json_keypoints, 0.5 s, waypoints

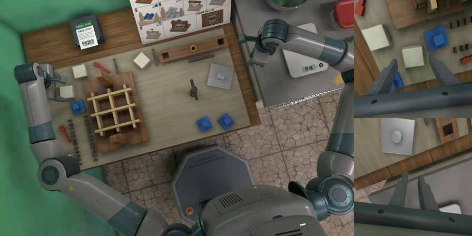R 594 -240 141, 0 -1 -100, 84 -54 0, 24. L 722 547 80, 0 0 -100, -98 18 0, 76. Base. Camera 358 155 1199, 9 -3 -100, -30 -95 0
{"right": {"points": [594.4, -239.6, 261.5, 575.5, -228.6, 141.4, 612.9, -252.3, 141.5]}, "left": {"points": [721.9, 547.6, 199.5, 674.7, 556.0, 79.5, 769.1, 538.5, 79.5]}, "base": [0.0, 0.0, 0.000]}

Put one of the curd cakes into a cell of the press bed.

{"right": {"points": [594.0, -240.4, 261.6, 575.3, -228.7, 141.6, 612.7, -252.4, 141.6]}, "left": {"points": [721.4, 547.2, 167.6, 674.7, 556.1, 47.4, 769.1, 538.6, 47.8]}}
